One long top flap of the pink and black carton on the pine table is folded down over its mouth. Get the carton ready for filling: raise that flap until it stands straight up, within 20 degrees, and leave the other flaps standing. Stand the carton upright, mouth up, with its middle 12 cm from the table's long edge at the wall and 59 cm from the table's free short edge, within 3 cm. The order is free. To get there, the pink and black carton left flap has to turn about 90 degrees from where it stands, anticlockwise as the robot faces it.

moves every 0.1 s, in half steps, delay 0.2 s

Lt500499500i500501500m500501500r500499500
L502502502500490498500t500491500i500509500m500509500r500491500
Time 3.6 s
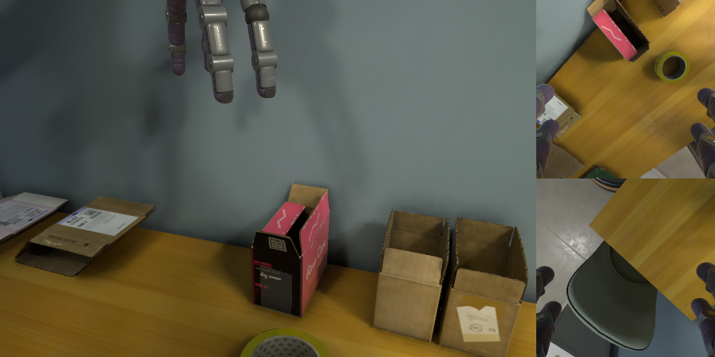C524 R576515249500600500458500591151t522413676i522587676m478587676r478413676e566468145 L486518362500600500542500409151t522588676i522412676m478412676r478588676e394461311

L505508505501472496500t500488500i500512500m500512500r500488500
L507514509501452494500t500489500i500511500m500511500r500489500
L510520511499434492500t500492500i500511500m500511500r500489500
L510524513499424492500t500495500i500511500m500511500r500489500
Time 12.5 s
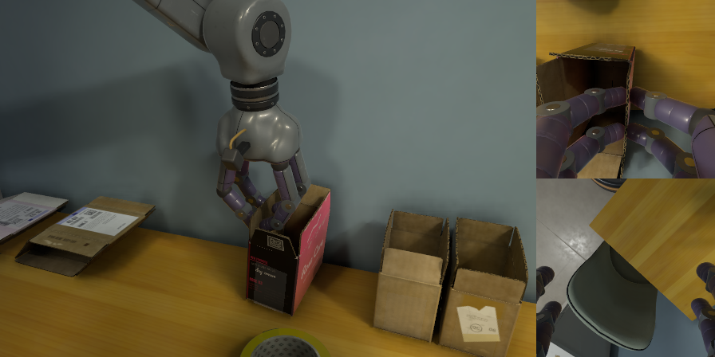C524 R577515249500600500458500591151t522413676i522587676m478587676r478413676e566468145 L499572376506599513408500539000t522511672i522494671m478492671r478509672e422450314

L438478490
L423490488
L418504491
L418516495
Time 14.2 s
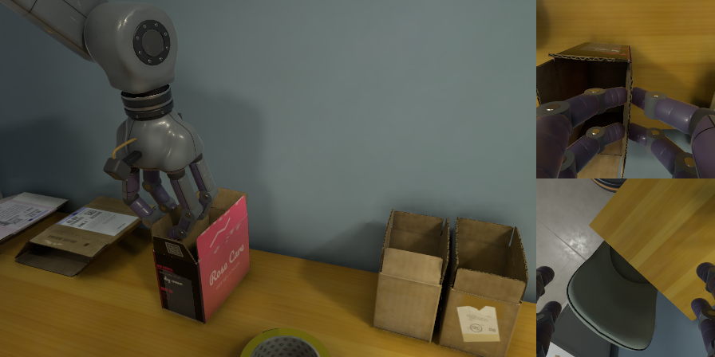C524 R576515249500600500458500591151t522413676i522587676m478587676r478413676e566468145 L466575375505599513408500538000t522511672i522494671m478492671r478509672e403446306

Lt500502500i500497500m500497500r500503500
Lt500503500i500496500m500496500r500503500
Lt500509501i500488502m500489502r500510501
Lt500512502i500483503m500485503r500514502
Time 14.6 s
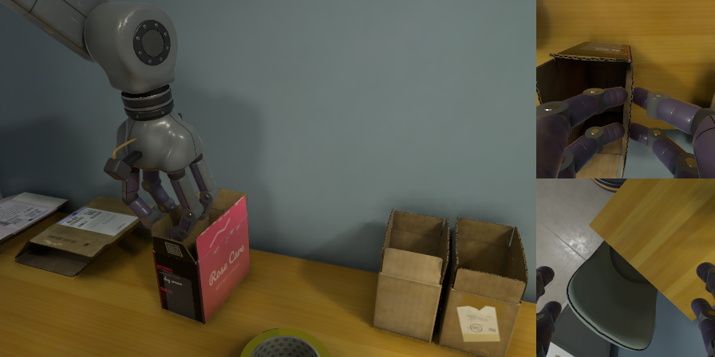C524 R576515249500600500458500591151t522413676i522587676m478587676r478413676e566468145 L466575375505599513408500538006t522515673i522490671m478488672r478513673e403446306

Lt500511502i500484503m500486503r500514502
Lt500507502i500489503m500490502r500509502
Lt500504501i500494502r500505501
L500494500m500497501r500503501
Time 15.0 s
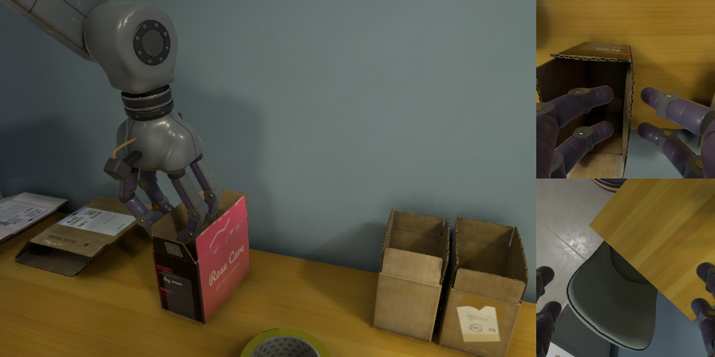C524 R576515249500600500458500591151t522413676i522587676m478587676r478413676e566468145 L466575375505599513408500538034t522527675i522474674m478474675r478527675e403446306

L500488500i500498501m500498501
L500476500t500501500
L500460498i500499500
L500448498
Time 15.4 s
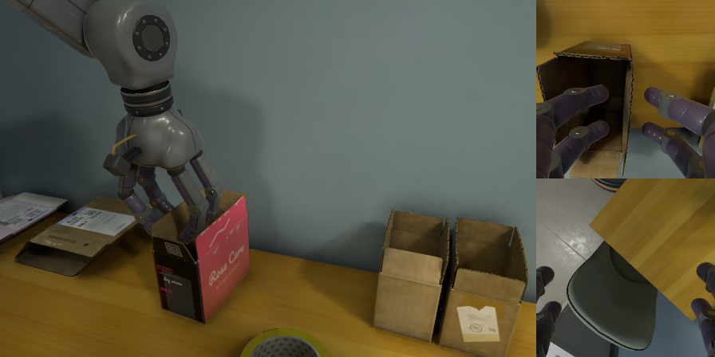C524 R576515249500600500458500591151t522413676i522587676m478587676r478413676e566468145 L466572375505599513408500538039t522529676i522471676m478471676r478529676e403445305

L500440500
L500430498t500508500i500491500m500491500r500509500
L496426490t500517500i500483500m500483500r500517500
L493426483t500524500i500476500m500476500r500524500e468484465
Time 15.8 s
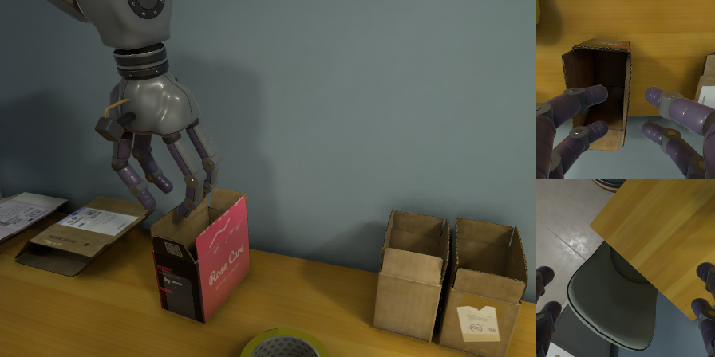C524 R576515249500600500458500591151t522413676i522587676m478587676r478413676e566468145 L466559375505599513408500538043t522531676i522469676m478469676r478531676e400439299

L490430475t500526500i500473500m500473500r500527500e451502469
L488438474t500524500i500472500m500472500r500528500e449510474
L488452476t500526500i500473500m500472500r500528500e456514477
L490466477t500523500i500475499m500478500r500522500e465514483
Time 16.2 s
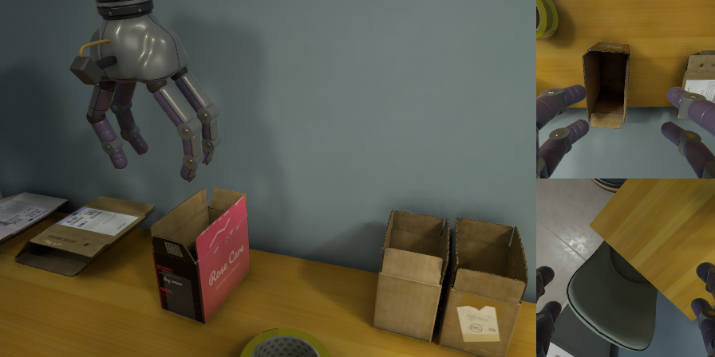C524 R576515248500600500458500591151t522413676i522587676m478587676r478413676e566468145 L464543370506599514408500538104t522562676i522439677m478439677r478561676e391438291

L493478481t500514500i500482499m500483499r500517499e476510488
L496488488t500507500e487506494
Lt500505500i500497500
L500498500t500505499
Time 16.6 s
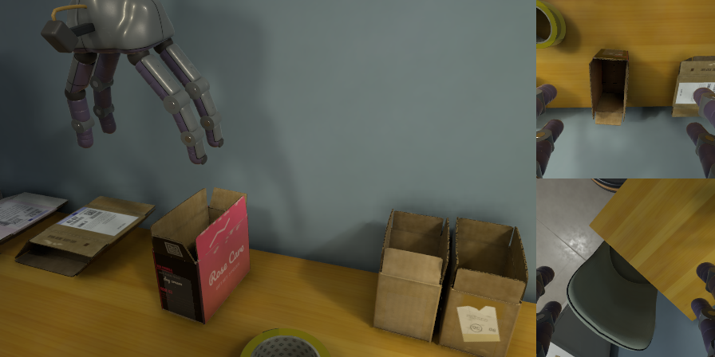C524 R576515248500600500458500591151t522413676i522587676m478587676r478413676e566468145 L463538366505599513408500538151t522585676i522412676m478413676r478587676e385440288

Lt500501500
hold
Lt500499500
hold
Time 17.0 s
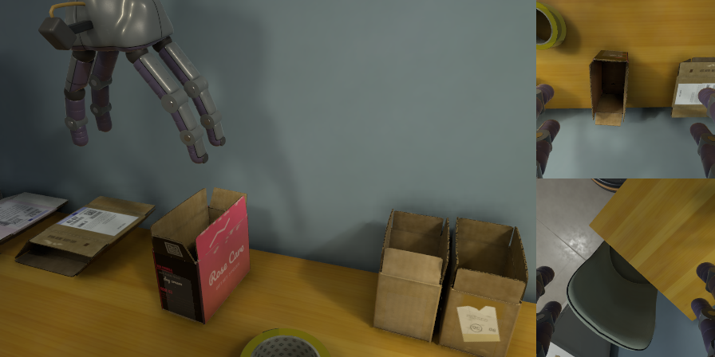C524 R576515249500600500458500591151t522413676i522587676m478587676r478413676e566468145 L463538366505599513408500538151t522588676i522412676m478413676r478587676e385440288

hold
hold
hold
hold
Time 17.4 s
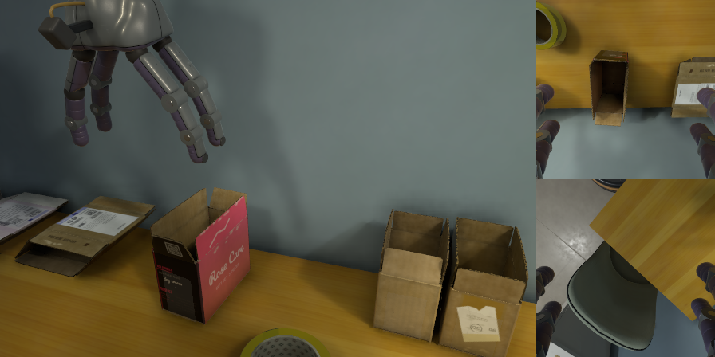C524 R576515249500600500458500591151t522413676i522587676m478587676r478413676e566468145 L463538366505599513408500538151t522588676i522412676m478413676r478587676e385440288

hold
hold
